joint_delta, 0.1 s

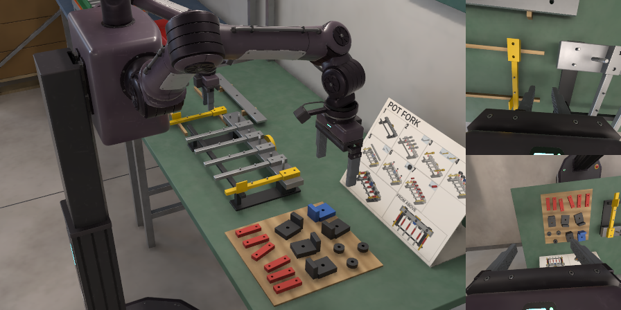R joints 1 132 -8 106 -71 38 109, 383 -475 365, 0 0 -100, 0 100 0, 110. L joints 99 72 -122 107 -67 -4 -55, 405 365 105, -1 0 -100, 2 -100 0, 34. Torso joints 854. Base. Camera -221 -1352 1084, 32 77 -55, 92 -40 -3

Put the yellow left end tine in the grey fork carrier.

R499500501500500500500500 L503545501449495513409500 B500500500
